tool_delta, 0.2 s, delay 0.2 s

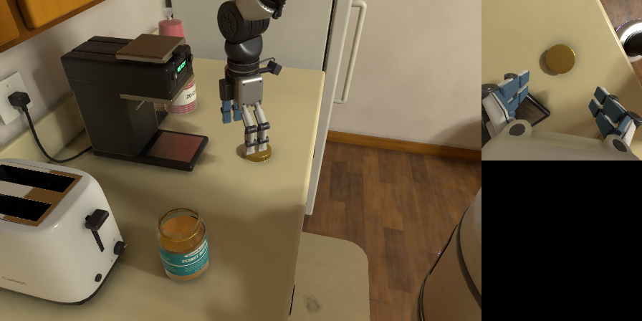R 3 458 646, 0 100 -1, 39 0 -92, 120. Camera 533, 0 64 77, 100 0 0

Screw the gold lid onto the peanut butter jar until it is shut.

R540487526500500500468
